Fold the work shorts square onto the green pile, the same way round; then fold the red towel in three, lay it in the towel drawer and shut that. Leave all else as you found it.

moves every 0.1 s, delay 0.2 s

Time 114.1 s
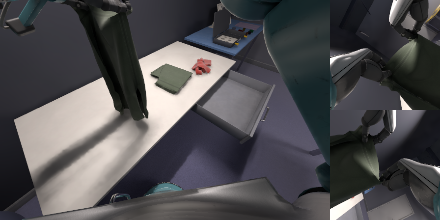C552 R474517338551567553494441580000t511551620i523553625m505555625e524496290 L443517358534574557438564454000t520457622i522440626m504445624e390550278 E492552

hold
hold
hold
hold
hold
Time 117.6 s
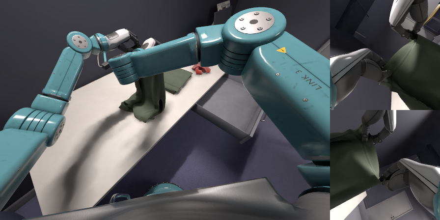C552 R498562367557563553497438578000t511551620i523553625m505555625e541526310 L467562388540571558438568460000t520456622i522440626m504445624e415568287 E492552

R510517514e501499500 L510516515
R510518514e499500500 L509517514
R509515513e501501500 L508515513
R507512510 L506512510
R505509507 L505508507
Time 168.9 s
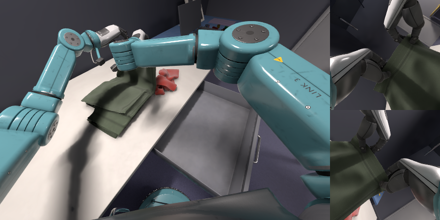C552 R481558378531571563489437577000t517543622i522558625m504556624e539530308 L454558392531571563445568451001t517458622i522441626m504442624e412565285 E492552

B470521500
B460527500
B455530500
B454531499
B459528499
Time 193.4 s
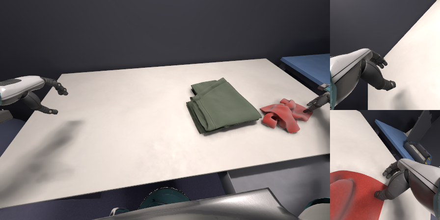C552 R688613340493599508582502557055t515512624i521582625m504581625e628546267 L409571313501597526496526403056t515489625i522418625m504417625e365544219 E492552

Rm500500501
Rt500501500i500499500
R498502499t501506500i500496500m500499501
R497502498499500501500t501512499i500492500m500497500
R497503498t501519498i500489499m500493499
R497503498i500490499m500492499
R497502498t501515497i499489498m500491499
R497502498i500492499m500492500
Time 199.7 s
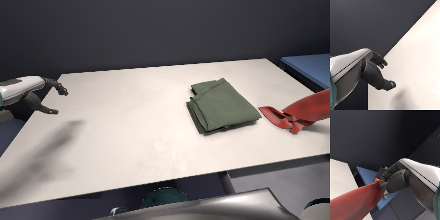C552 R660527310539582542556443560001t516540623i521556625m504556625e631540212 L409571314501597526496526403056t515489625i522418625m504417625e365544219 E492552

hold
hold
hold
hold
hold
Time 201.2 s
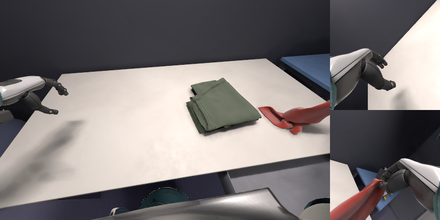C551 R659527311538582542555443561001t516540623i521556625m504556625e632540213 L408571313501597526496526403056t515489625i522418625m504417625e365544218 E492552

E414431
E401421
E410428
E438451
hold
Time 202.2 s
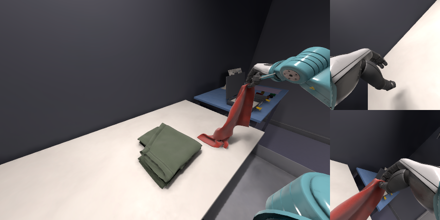C528 R598535376512582556517443580001t516540623i521556625m504556625e623548278 L379580253488597523545526414056t515489625i522418625m504417625e389553150 E462528

hold
hold
hold
hold
hold
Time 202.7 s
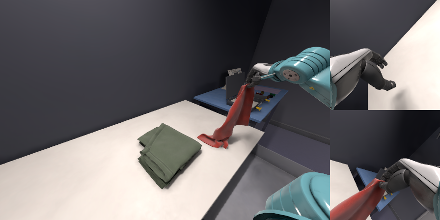C528 R598535376512582556517443580001t516540623i521556625m504556625e623548278 L379580253488597523545526414056t515489625i522418625m504417625e389553150 E462528

hold
hold
hold
hold
hold
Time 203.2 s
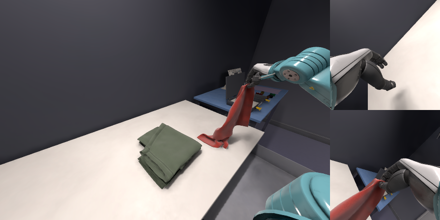C528 R598535376512582556517443580001t516540623i521556625m504556625e623548278 L379580253488597523545526414056t515489625i522418625m504417625e389553150 E462528

hold
R500497500e501495498 L500497500
R500493499e502484494 L500493500
R501488499e503475490 L500488499e501497501
R501484499501500500500e504470490 L500484499e501494501
R501480499e504466491 L501480499e502493502
R500477499e504463492 L501477500e502491503
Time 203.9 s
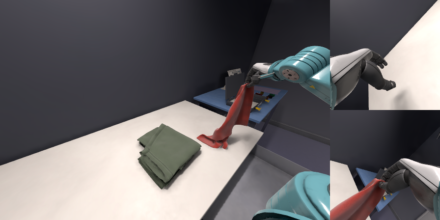C528 R597534377512582556517443580001t516540623i521556625m504556625e623542276 L379579254488597523545526414056t515489625i522418625m504417625e388555151 E462528

R500474499e503462494 L500475500e502489504
R500471500e502462496 L500471500e501487505
R500473500e502467497 L500474500e502487504
R500476500e502470498 L500475500e502485503
R500477500e502471498 L500477500501500501500e503484502
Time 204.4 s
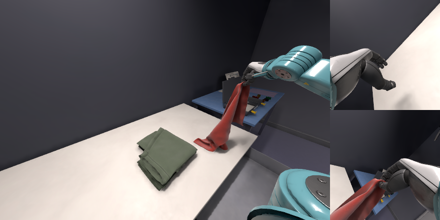C528 R594533381512582556518442580001t516540623i521556625m504556625e622535278 L376578258488597523545526414056t515489625i522418625m504417625e386561158 E462528

R500479500e502472498 L500479500e503484501
R500479500e502473498 L500480500500500500500e502484502
R500479500e502474498 L500480500e502483502
R500478500t500507498i499493498m501497499e502473499 L500478500e502483502
R500477500t501508498i499493497e502472499 L500477500e502482502
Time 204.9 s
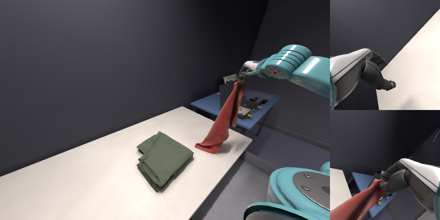C528 R592533384512582556518442580001t516540623i521556625m504556625e620532280 L373578262487596523545526415056t515489625i522418625m504417625e384564162 E462528

R500478500t501509497i499492497e502472499 L500478500e502481501
R499478500t501510497m500496499e501473499 L500478500e502481501
R499478500t501511496i500491496m500496498e501474499 L500479500e502482502
R500479500t501512496i499490496e501475499 L499479500e502482501
R500480500t501513495i499489496m500495498e501475499 L499480500e502481501
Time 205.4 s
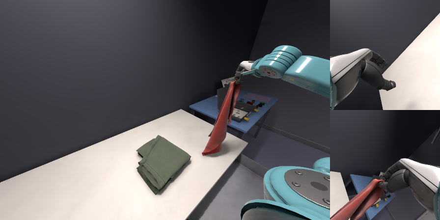C528 R589533387512582556517442580001t516540623i521556625m504556625e618530283 L371578265487596523545526415056t515489625i522418625m504417625e383566166 E462528

R500481500t501514495e501475499 L500480500e502481501
R499479500t502515494i499488495e501475499 L501479500e502481501
R499478501t502517493i499487495m501494497e501474499 L500479500e502481501
R500477500e500473499 L500478500e502480502
R500478500e501473499 L500479500e501480501
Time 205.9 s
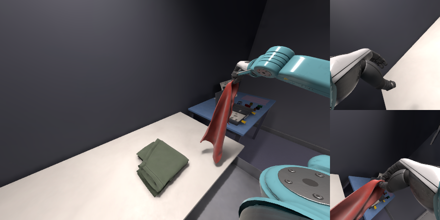C528 R587534390512582556517442580000t515541623i521556625m504555625e617528284 L369578267488596523545526415056t515489625i522418625m504417625e382567168 E462528

R500479500e500474499 L500479501e501480501
R500480500e500475499 L500480501e501481501
R500480500e500475499 L499480500e501482501
R500481500e500475499 L499481500e502482501
R500479500e500473499 L500480500e502481501
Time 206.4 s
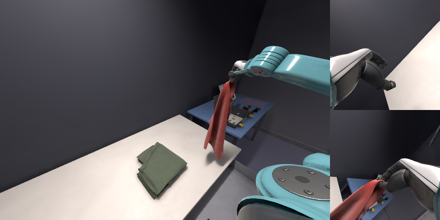C528 R586534392512582556517442580000t515541623i521556625m504555625e616525286 L368578269487596523545526415056t515489625i522418625m504417625e382568171 E462528

R500478500e499471498 L500479500e501479501
R500479500e499471498 L500480500e501480501
R499483500e499472498 L500483500e502481500
R499486500e499474498 L500487500e502483499
R500491500e499480498 L500491500e501489500
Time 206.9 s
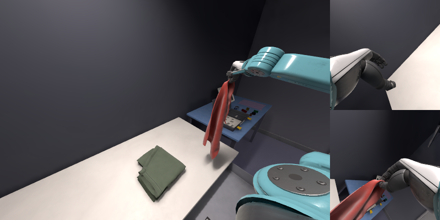C528 R585534393512582556518442580000t515541623i521556625m504555625e615522286 L366579270487596523545526415056t515489625i522418625m504417625e381569172 E462528

Re498487498
hold
hold
R500498500
hold
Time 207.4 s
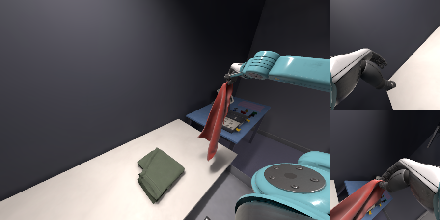C528 R584536394512582556517442580000t515541623i521556625m504555625e614521286 L366581271488596523545526415056t515489625i522418625m504417625e382571172 E462528

hold
hold
hold
hold
hold
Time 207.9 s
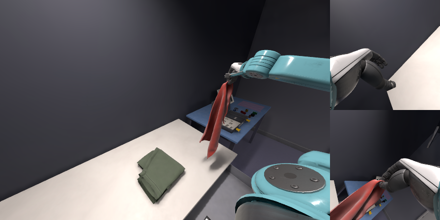C528 R584536394512582556517442580000t515541623i521556625m504555625e614521286 L366581271487596523545526415056t515489625i522418625m504417625e382571172 E462528

hold
hold
hold
hold
hold
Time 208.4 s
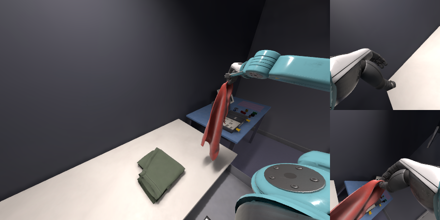C528 R584536394512582556517442580000t515541623i521556625m504555625e614521286 L366581271487596523545526415056t515489625i522418625m504417625e382571172 E462528

R500500500
hold
R500500500499500500500
hold
hold
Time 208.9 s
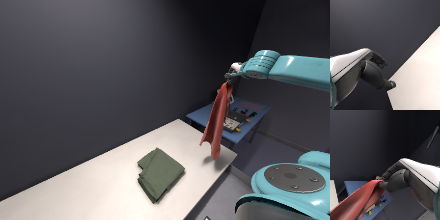C528 R584536394512582556517442580000t515541623i521556625m504555625e614521286 L366581271487596523545526415056t515489625i522418625m504417625e382571172 E462528

hold
hold
hold
hold
hold
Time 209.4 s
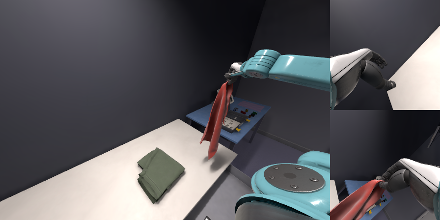C528 R584536394512582556517443580000t515541623i521556625m504555625e614521286 L366581271487596523545526415056t515489625i522418625m504417625e382571172 E462528

hold
hold
hold
hold
hold
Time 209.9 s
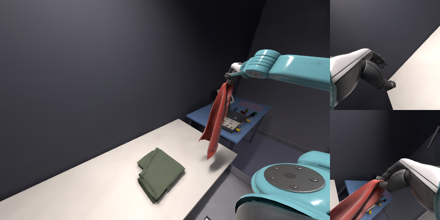C528 R584536394512582556517443580000t515541623i521556625m504555625e614521286 L366581271487596523545526415056t515489625i522418625m504417625e382571172 E462528

hold
hold
hold
hold
hold
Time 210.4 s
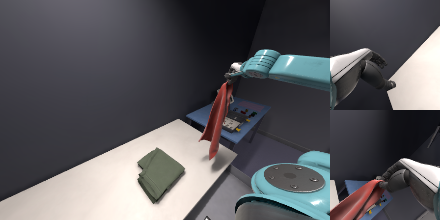C528 R584536394512582556517443580000t515541623i521556625m504555625e614521286 L366581271487596523545526415056t515489625i522418625m504417625e382571172 E462528

hold
hold
hold
hold
hold
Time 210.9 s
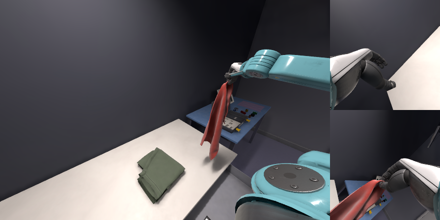C528 R584536394512582556517443580000t515541623i521556625m504555625e614521286 L366581271487596523545526415056t515489625i522418625m504417625e382571172 E462528

hold
hold
hold
hold
hold
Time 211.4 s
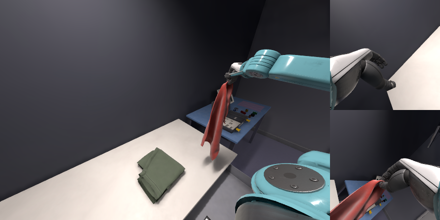C528 R584536394512582556517443580000t515541623i521556625m504555625e614521286 L366581271487596523545526415056t515489625i522418625m504417625e382571172 E462528

hold
hold
hold
hold
hold
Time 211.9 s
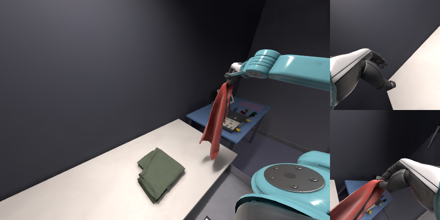C528 R584536394512582556517443580000t515541623i521556625m504555625e614521286 L366581271487596523545526415056t515489625i522418625m504417625e382571172 E462528

hold
hold
hold
hold
hold
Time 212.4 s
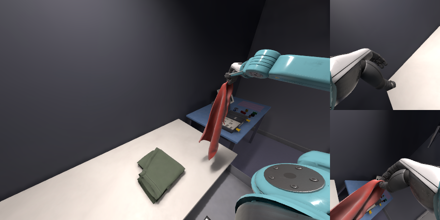C528 R584536394512582556517443580000t515541623i521556625m504555625e614521286 L366581271487596523545526415056t515489625i522418625m504417625e382571172 E462528

hold
hold
hold
hold
hold
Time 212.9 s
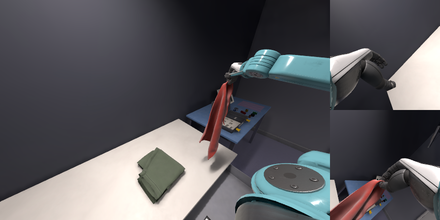C528 R584536394512582556517443580000t515541623i521556625m504555625e614521286 L366581271487596523545526415056t515489625i522418625m504417625e382571172 E462528

hold
hold
hold
hold
hold
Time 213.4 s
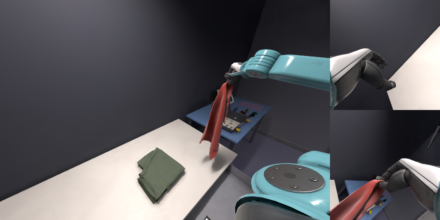C528 R584536394512582556517443580000t515541623i521556625m504555625e614521286 L366581271487596523545526415056t515489625i522418625m504417625e382571172 E462528

hold
hold
hold
hold
hold
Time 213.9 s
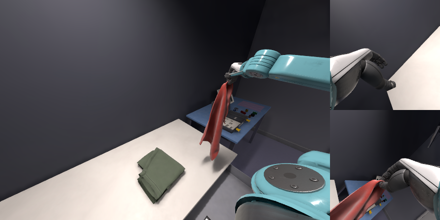C528 R584536394512582556517443580000t515541623i521556625m504555625e614521286 L366581271487596523545526415056t515489625i522418625m504417625e382571172 E462528

hold
hold
hold
hold
hold
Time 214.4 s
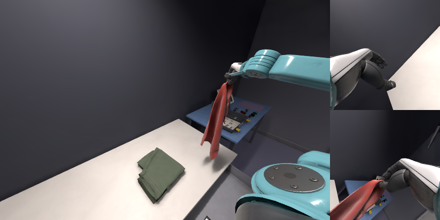C528 R584536394512582556517443580000t515541623i521556625m504555625e614521286 L366581271487596523545526415056t515489625i522418625m504417625e382571172 E462528

hold
hold
hold
hold
hold
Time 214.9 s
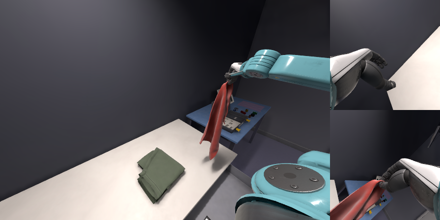C528 R584536394512582556517443580000t515541623i521556625m504555625e614521286 L366581271487596523545526415056t515489625i522418625m504417625e382571172 E462528

hold
hold
hold
hold
hold
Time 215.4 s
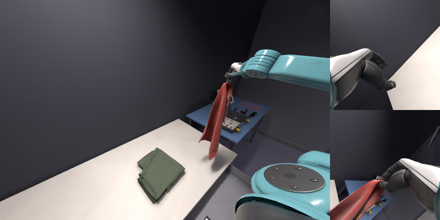C528 R584536394512582556517443580000t515541623i521556625m504555625e614521286 L366581271487596523545526415056t515489625i522418625m504417625e382571172 E462528

Re502508503
Re505520507
Re506528510
Re505529511
R500500500e503528512
Re501525512
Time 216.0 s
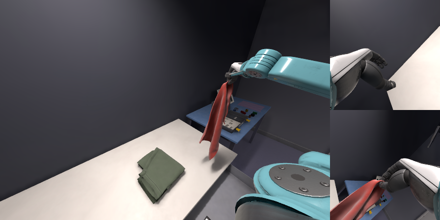C528 R584536394512582556517443580000t515541623i521556625m504555625e616530289 L366581271487596523545526415056t515489625i522418625m504417625e381571172 E462528

Re500524511
Re499523511
Re498519510
Re498518509
Re497518510
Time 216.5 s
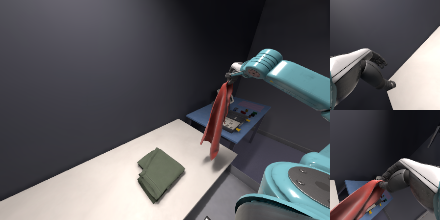C528 R584536394512582556517443580000t515541623i521556625m504555625e615542295 L366581271487596523545526415056t515489625i522418625m504417625e381571172 E462528

Re497515509
Re497514509
Re496514508 Le500502501
Re495514507
Re495512508
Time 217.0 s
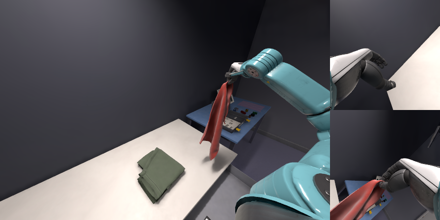C528 R584536394512582556517443580000t515541623i521556625m504555625e614550299 L366580271487596523545526415056t515489625i522418625m504417625e381571173 E462528

Re495512507
Re495512507 L500500500499500499500
Re495510507
Re494511508 L500501500500500500500
Re494510508
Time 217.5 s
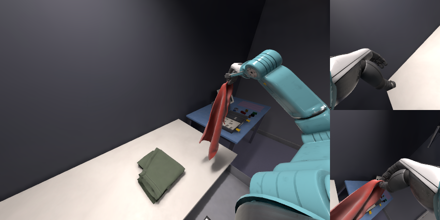C528 R584536394512582556517443580000t515541623i521556625m504555625e611557303 L366581271488597522545525414056t515489625i522418625m504417625e381572173 E462528

Re494510507
R496499501501500501500
R490495502501500504500
R482492502501500506500
R476488503502500509500
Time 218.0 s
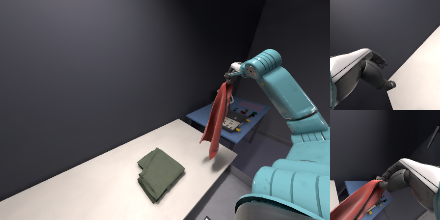C528 R582535394510582556519443580000t515541623i521556625m504555625e609559307 L366581271488597523545526414056t515489625i522418625m504417625e381572173 E462528

R471488504503500511500
R468490504503499512500
R465493504502500512500
R464496504500501513500
R462499505498502513500
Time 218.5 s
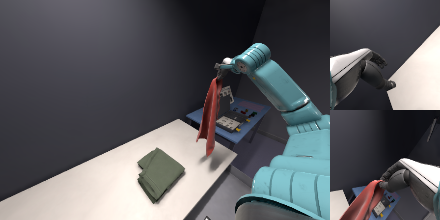C528 R567530396495580560529444578000t515541623i521556625m504555625e606552312 L366581271488597523545526414056t515489625i522418625m504417625e381572173 E462528

R462500505496503513500
R463500504495503512500
R464500502495503512500
R466500499495503512500
R469499497493503512500
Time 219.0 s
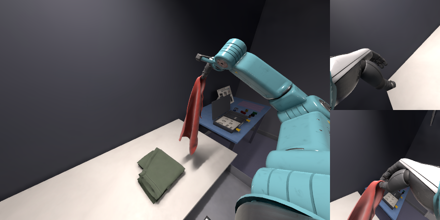C528 R547530398480581555544458579000t515541623i521556625m504555625e599540319 L366581271488597523545526414056t515489625i522418625m504417625e382572173 E462528

R471499495492504512500e484477509
R472499495491504511500
R473499494491503511500
R473500494491503511500t502514495i500489496m500495498
R474500493491503511500t502508497i500493497m500497499
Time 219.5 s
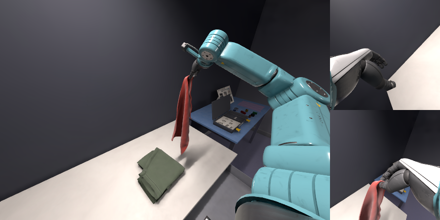C528 R531530396466582545556479580000t515540623i521555625m505555625e591530324 L366581271488597523545526414056t515489625i522418625m504417625e382572173 E462528

R474500492491503511500t501507498i500494498
R475500491491503511500
R476500490490503511500e487486503
R477500489490503511500t501509497e488486502
R478499488491504511500t502511496i499492497m500496499
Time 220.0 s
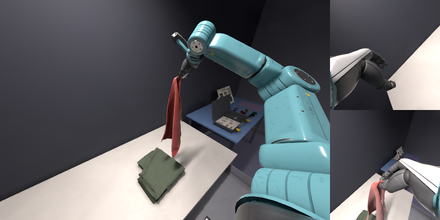C528 R517530391452581534563505578001t514539624i521555625m504555625e584523327 L366581271488597523545526414056t515489625i522418625m504417625e382572173 E462528

R479500487490505510500t502513495i499491496
R479500487489505508500t502515495i499490496m500495498
R478500486489505507500t502513496i499492497
R478500485488506506500t503515495i499490496
R479500485488506506500t503517493i499488495m500494497
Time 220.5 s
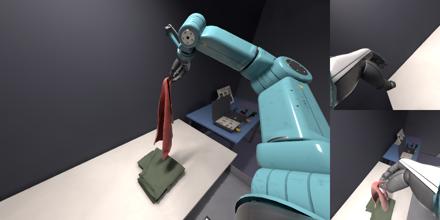C528 R505530384441577524566529569000t514540624i521555625m504555625e577518328 L366581271488597523545526414056t515489625i522418625m504417625e382572173 E462528

R479500486488506506500t503519493i499487495m501493497
R479500486488506506500
R479499486488506506500
R479500485488506506500t503519492m500493497
R479500485488506506500e484492500
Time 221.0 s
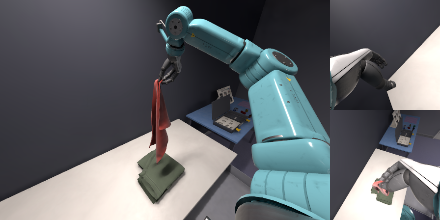C528 R494530376435575515569549553000t514540624i522554625m505555625e567514330 L366581271488597523545526414056t515489625i522418625m504417625e382572173 E462528

R479500485488506506500
R479500484488506506500
R479501484488506506500
R479500484488506506500
R478500484488506506500
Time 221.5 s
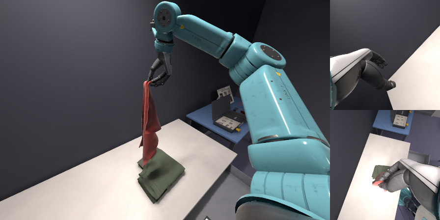C528 R483530368429570507568566533000t514540624i522554625m504555625e559511331 L366581271488597523545526414056t515489625i522418625m504417625e381572173 E462528

R477500482488506506500
R477500482488506506500
R477501482488506505500i498488495
R476500481488507504500
R476500479488508501500
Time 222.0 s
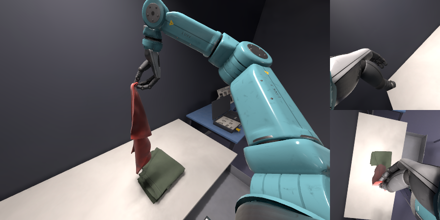C528 R471530359422563501563577510000t513540624i522553625m504555625e552510332 L366581271488597523545526414056t515489625i522418625m504417625e381572173 E462528

R476499477488509500500e479492496
R476499475488509499500
R477498473488508499500
R478499471488508499500
R478499470488508499500
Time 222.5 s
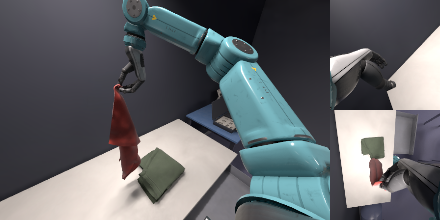C528 R458530346422563500562576483000t512540624i521553625m504555625e540508330 L366581271488597523545526414056t515489625i522418625m504417625e382572173 E462528

R478498469488509499500
R478498468488509500500
R478498467489509500500
R480499468489508499500
R481498469489507499500
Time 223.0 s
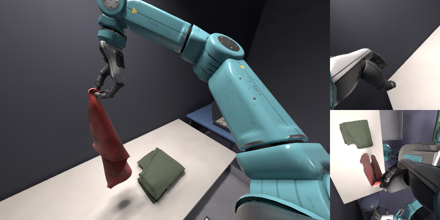C528 R447529330423564499558569458000t512540624i521553625m504555625e531506328 L366581271488597523545526414056t515489625i522418625m504417625e382572173 E462528

R483499474490506500500
R486499479493505500500
R492499487496503500500e495496496
R497499494498501500500
hold
